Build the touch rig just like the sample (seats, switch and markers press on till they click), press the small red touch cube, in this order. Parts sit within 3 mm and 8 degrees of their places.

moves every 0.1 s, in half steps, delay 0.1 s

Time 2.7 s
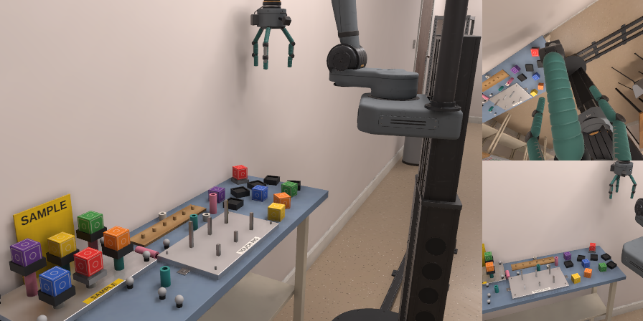C517 R527534650500600499529501596128e577453620

hold
R508498497
R521496489
R529496483502500501500
R530502481
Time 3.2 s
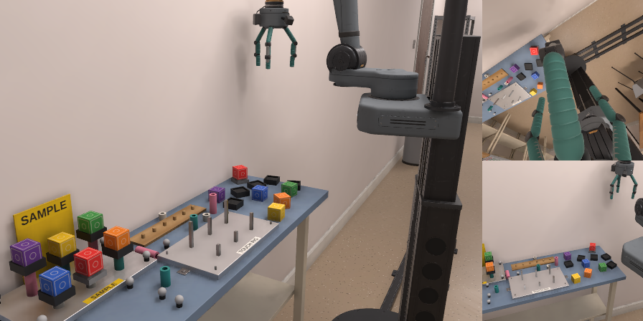C517 R531534648499600500529501596128e581453617

R522504487
R510502495500500500500
R500502500
hold
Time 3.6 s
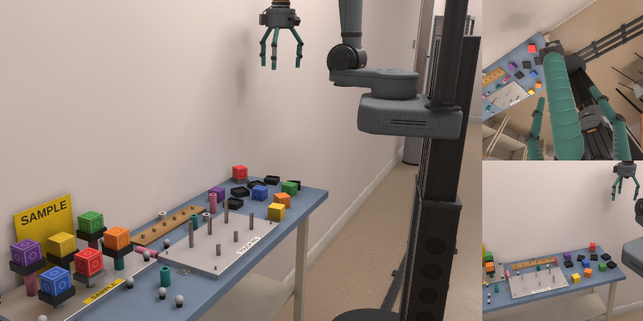C517 R534534646499600500529500596128e584453615

hold
B501503500
B503511500
B505522500
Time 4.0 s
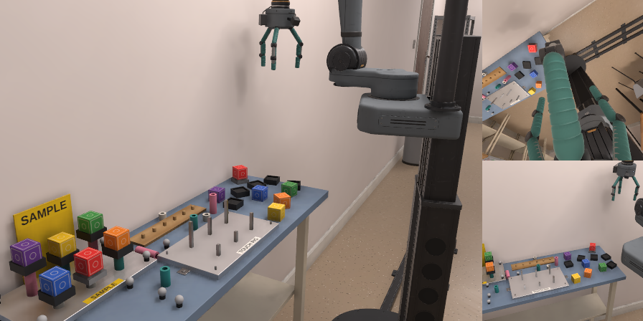C517 R532534644499600500529501596128e583453614

B508533500
B510542500
B512550500
B514556500
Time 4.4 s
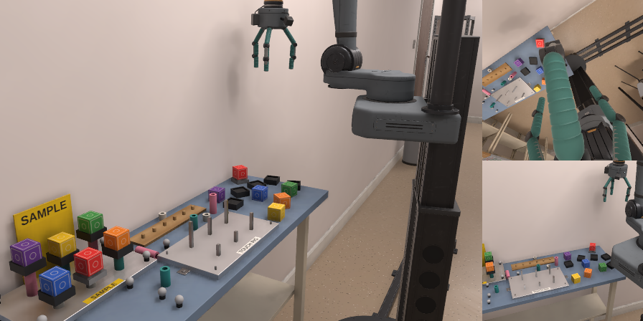C517 R522534627499600500529501596128e574453598

B514561500
B515563500
B516564500
B515562500
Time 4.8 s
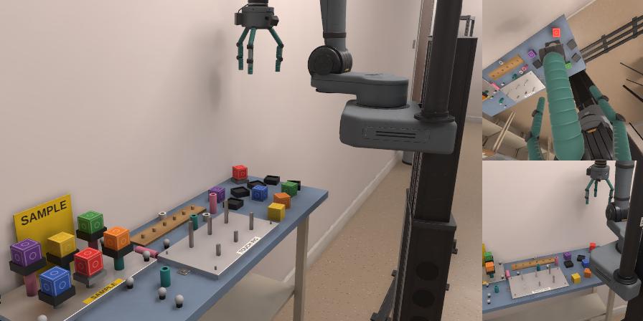C517 R507534601499600500529500596128e560453574

B514559500
B513554500
B511547500
B509538500
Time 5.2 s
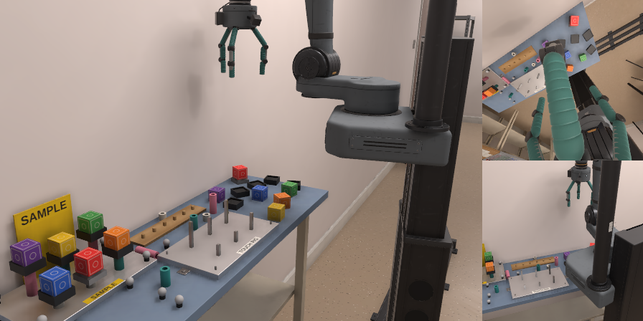C517 R496534581499600500529500596128e548453552

B507528500
B504518500
B502508500
hold
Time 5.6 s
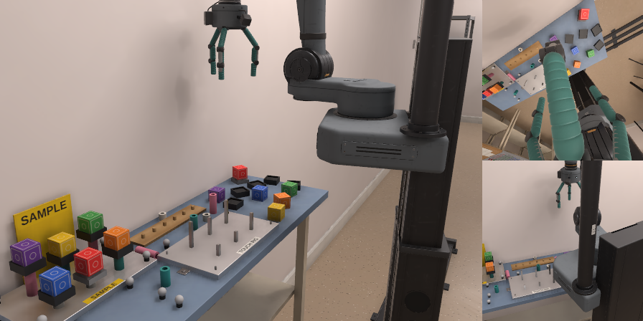C517 R492534575499600500529500596128e543453544

R502500504
hold
hold
hold
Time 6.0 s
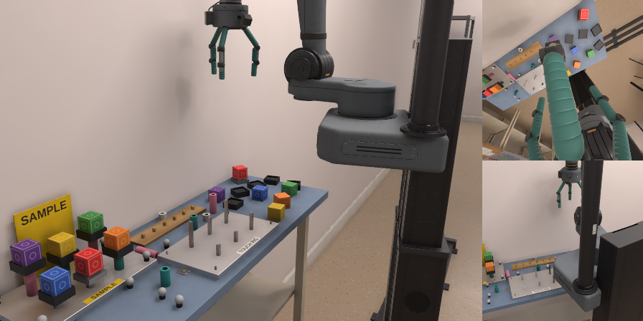C517 R493534576499600500529500596128e543453545

hold
hold
hold
R500508500e500508500
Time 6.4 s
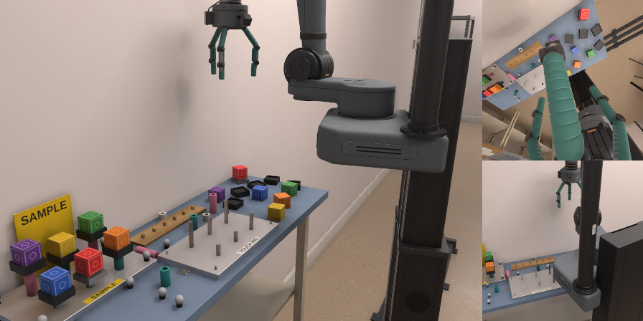C517 R493534576499600500529500596128e543453545

R500522500e500522500
R500538500e500536500
R500550500e500542500
R500552500e500542500
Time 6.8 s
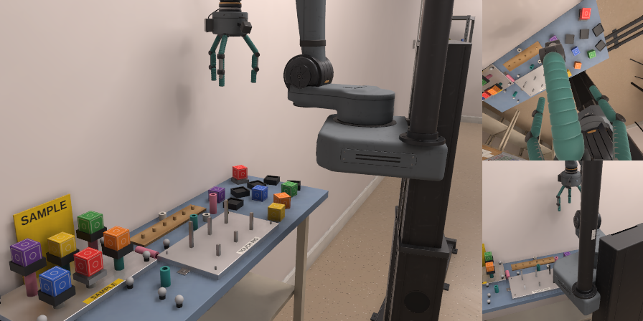C517 R493542576499600500529500596128e543459545

R500546500e500540500
R500540500e500540500
R500538500e501540498
R500536500e501540498
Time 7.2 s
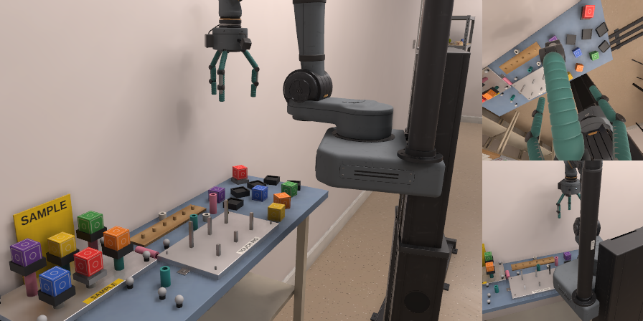C517 R493552576499600500529500596128e543468545

R500532500e501540498
R500518500e503532500
hold
hold
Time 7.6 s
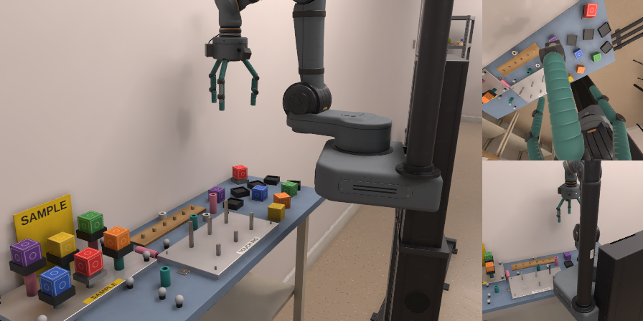C517 R493556576499600500529500596128e543475545

hold
hold
R497502497500500500460
R491500486500500500460
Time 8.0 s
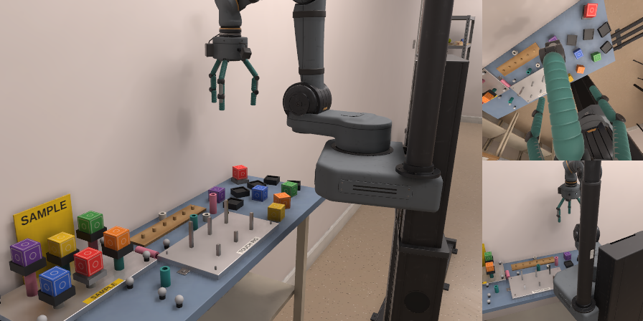C517 R492556575499600500529500596127e543474545

R478502473500500500460
R466520457500500500460
R458544447500500500460
R460566452500500500460
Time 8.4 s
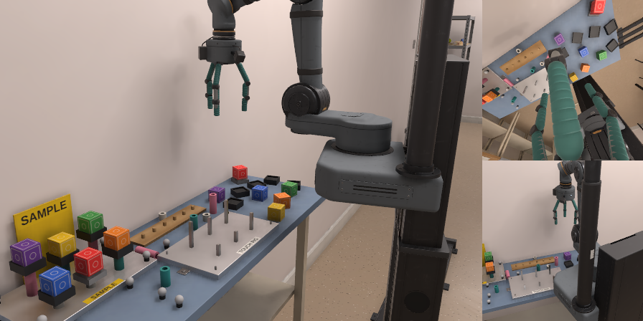C517 R485563566499600500529500596094e539474542

R469582462500500503460
R478590473500500503460
R485594481500498503460
R488596487500498503462
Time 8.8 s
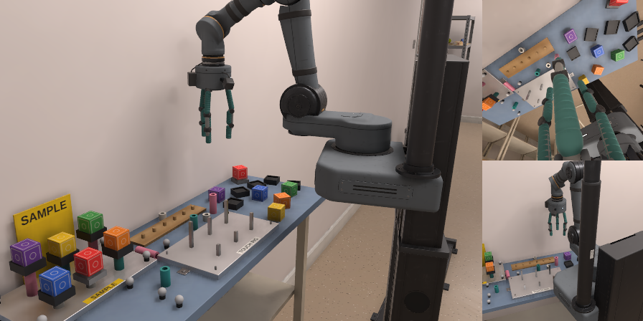C517 R481580560499600500529500596063e528476542

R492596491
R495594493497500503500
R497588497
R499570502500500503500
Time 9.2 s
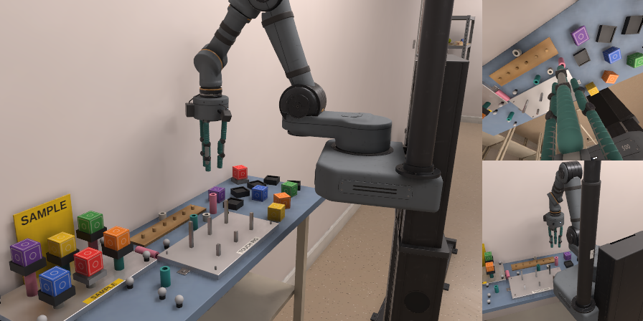C517 R480601559499600499528501596034e515480546

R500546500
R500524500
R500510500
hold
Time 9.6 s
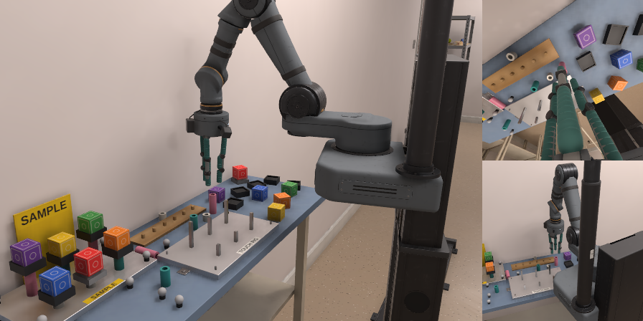C517 R479607559498600500528501596034e509483548

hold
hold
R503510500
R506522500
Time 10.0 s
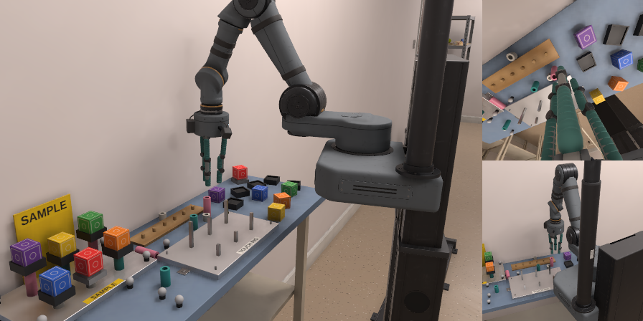C517 R480608559498600500528501596034e509483548

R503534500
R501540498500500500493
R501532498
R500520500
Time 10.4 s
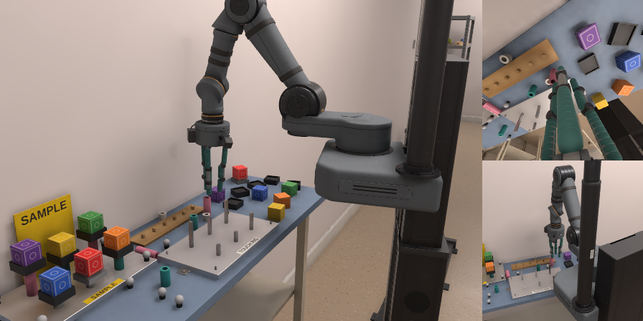C517 R480616559498600500528501596027e503487550

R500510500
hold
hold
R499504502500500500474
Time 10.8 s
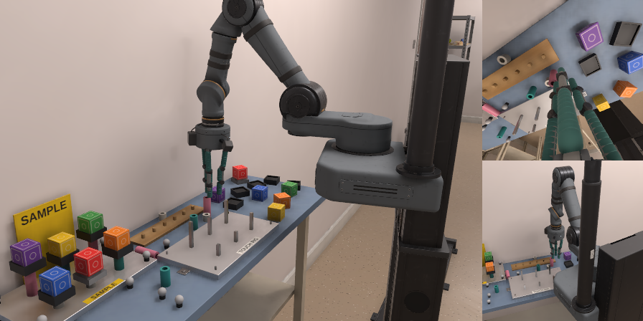C517 R480616559498600500528501596027e502488551

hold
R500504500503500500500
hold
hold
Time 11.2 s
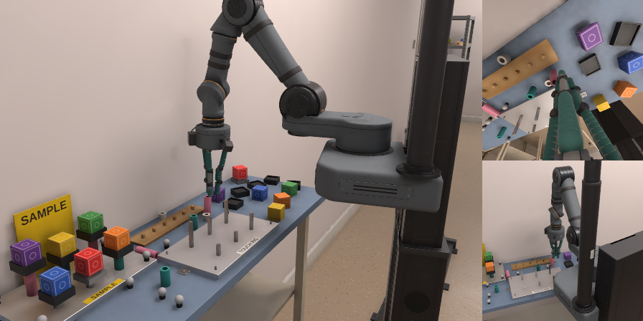C517 R480617558498600500528500596006e502488551

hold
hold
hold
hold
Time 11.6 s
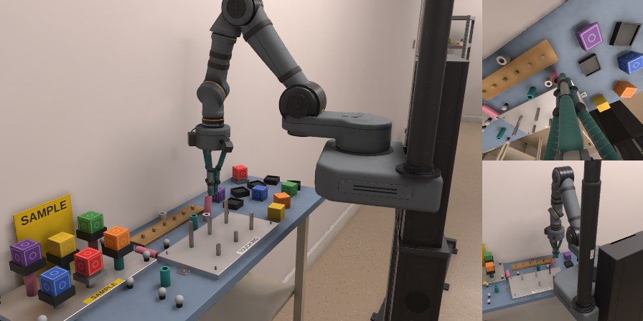C517 R480617559498600500529500596002e502488550

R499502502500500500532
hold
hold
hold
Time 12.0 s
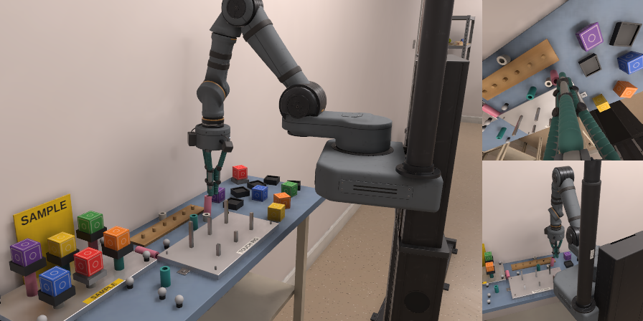C517 R480617559498600500528501596017e502488551

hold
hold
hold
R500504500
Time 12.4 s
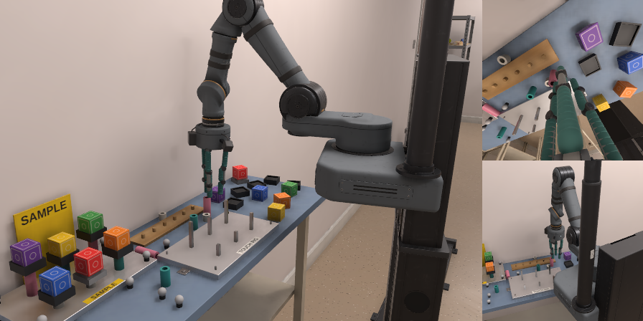C517 R480616559497600500528501596034e502488551

hold
hold
R500486500
R500466500
R500454500
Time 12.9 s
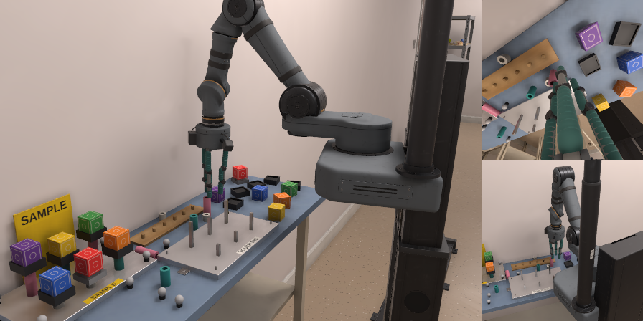C517 R480614559498600500529501596034e505485549

R500458500
R500476500
hold
hold
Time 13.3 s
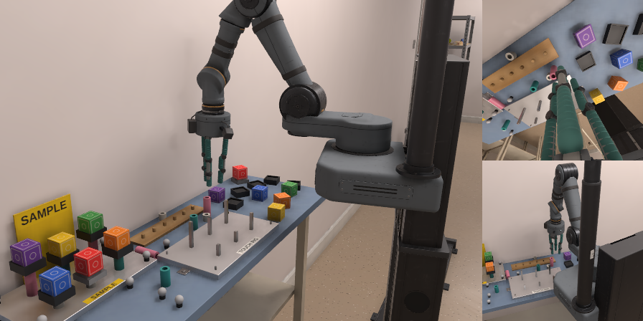C517 R480607559497600500529500596034e510482547

hold
R492490488
R484484475
R483494471
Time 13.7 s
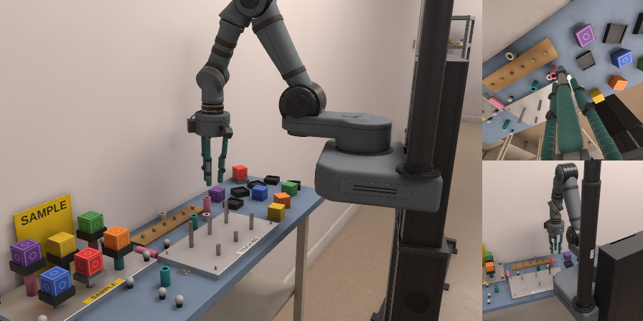C517 R479606557498600500529501596034e511482545

R483508474
R491510486
R495506496
R500502500
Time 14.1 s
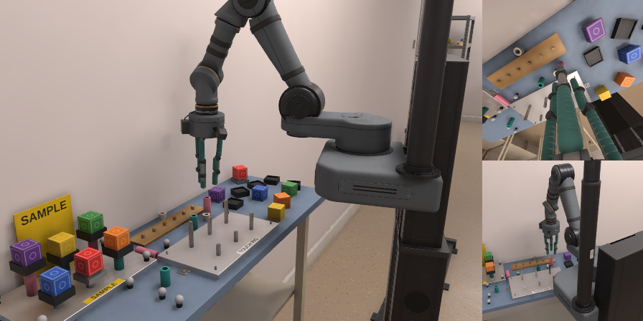C517 R476607553498600500528500596034e508483543

hold
hold
hold
R502510501
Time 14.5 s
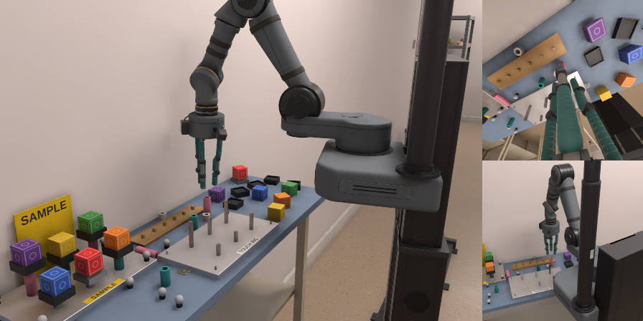C517 R476607553498600500528500596034e508483543

R502522501
R500536500
R498540499500500500493
R500532500
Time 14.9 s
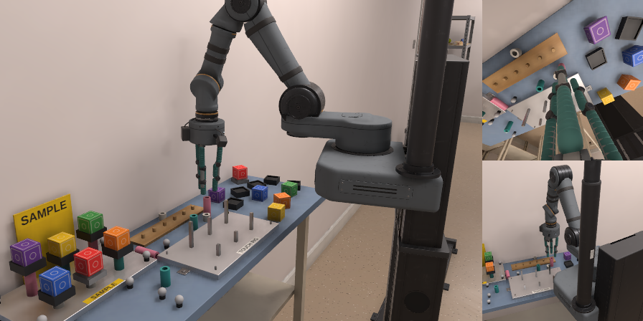C517 R476615553498600500528500596030e502487545

R500520500
R500510500
hold
hold
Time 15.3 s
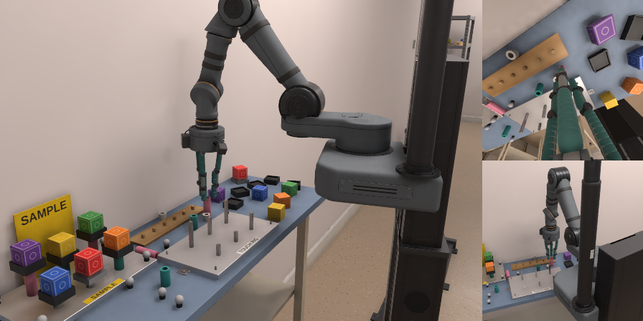C517 R476617553498600500529500596027e500488546

R500500500500500500473
hold
hold
hold
R500500500
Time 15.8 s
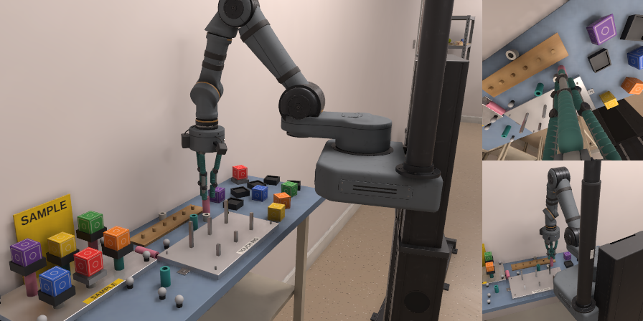C517 R476617553498600500529500596009e500488546

hold
hold
hold
hold
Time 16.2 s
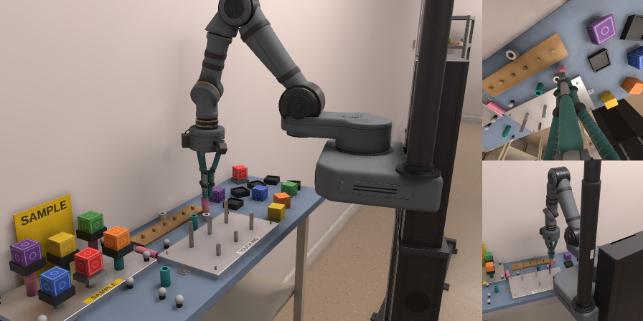C517 R477616553498600500529500596002e500488545

hold
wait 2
R500502500500500500528
hold
hold
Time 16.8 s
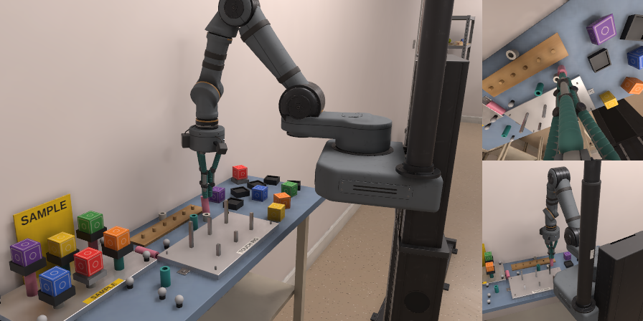C517 R477616553498600500529500596010e500488545

hold
hold
hold
hold
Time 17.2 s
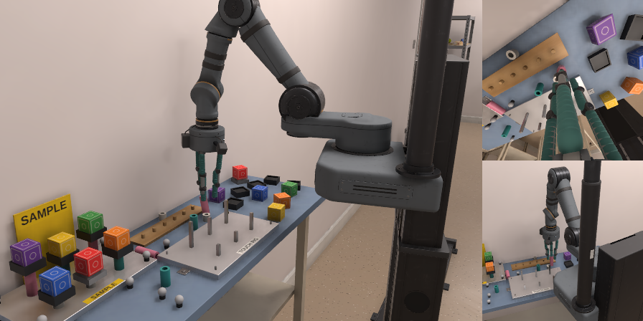C517 R477616553498600500529500596032e500488546

hold
R500482500
R500462500
R500454500
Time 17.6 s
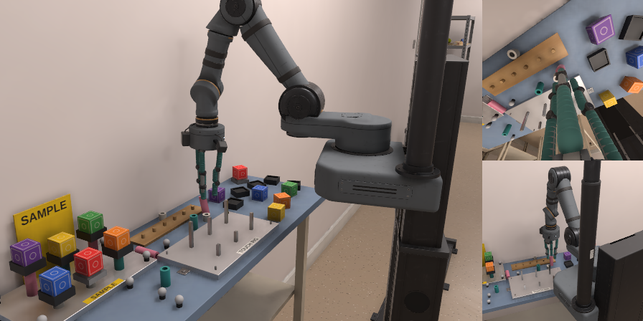C517 R476612553498600500529500596034e503486544

R500458500
R500476500
hold
hold
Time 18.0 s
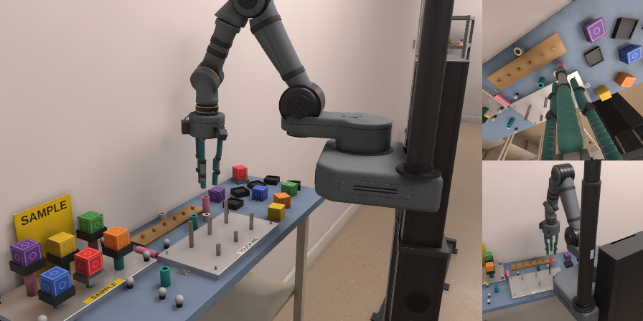C517 R477607552498600500528500596034e508483543

hold
hold
hold
hold
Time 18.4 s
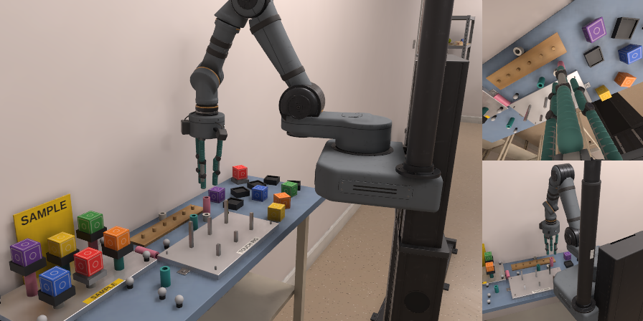C517 R477607552498600500529500596034e508483543

hold
hold
R500492500
R501488498
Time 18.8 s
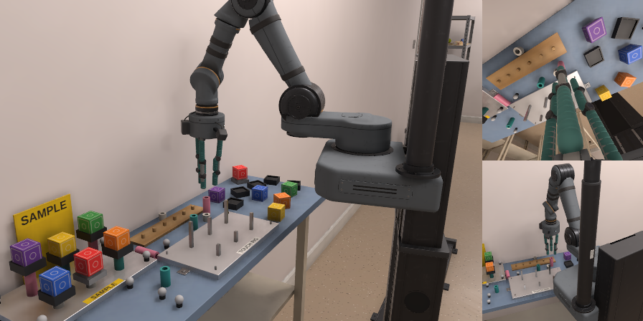C517 R476606552498600500528500596034e509483543

R500496497500502500500
R501506496
R500508497
R500506500
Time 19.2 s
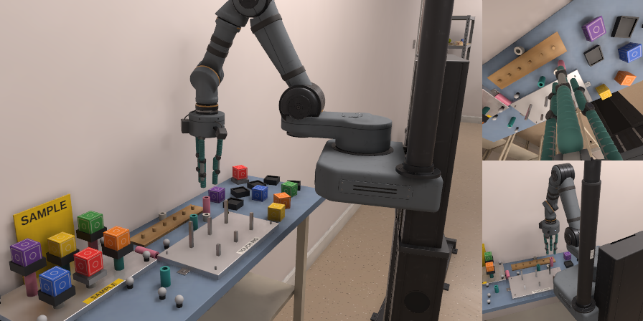C517 R477607552498600500529500596034e508483543

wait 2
R500500500
hold
R500502500
R499512502
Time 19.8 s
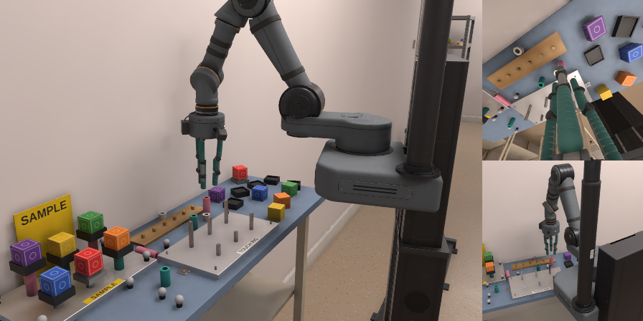C517 R477607552498600500529500596034e508483543

R497522503
R499534502
R499540502498500499493
R500532500
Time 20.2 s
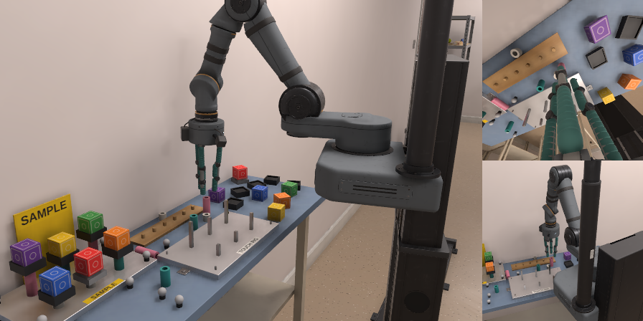C517 R476614552499600500529501596034e502487545

R500520500
R501510498502500501500
hold
hold
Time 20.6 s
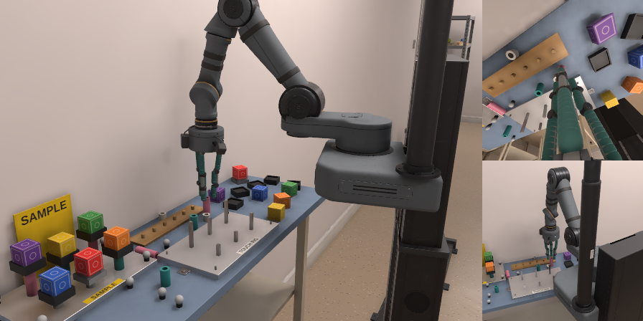C517 R476617552498600500529500596027e500488545

R499500502500500500473
hold
R500500500
hold
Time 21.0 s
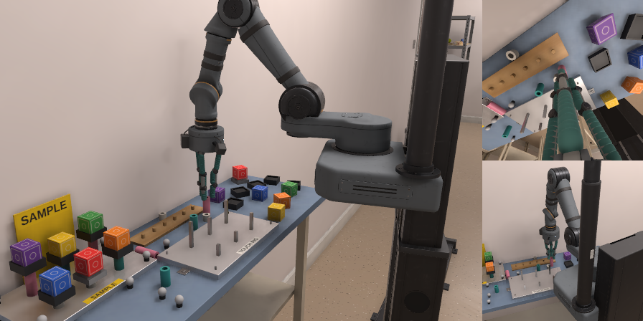C517 R476617552498600500529500596021e500488545

hold
hold
hold
hold
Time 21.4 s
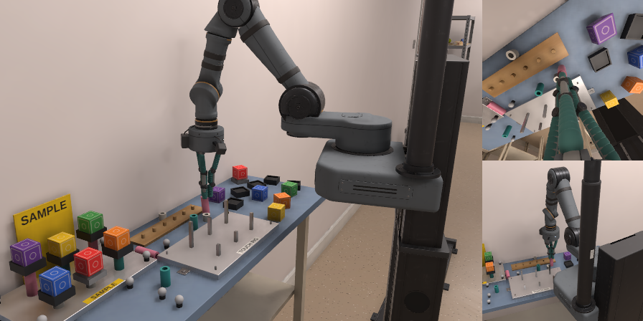C517 R476616552498600500529500596002e500488545

hold
hold
hold
R500500500500500500532
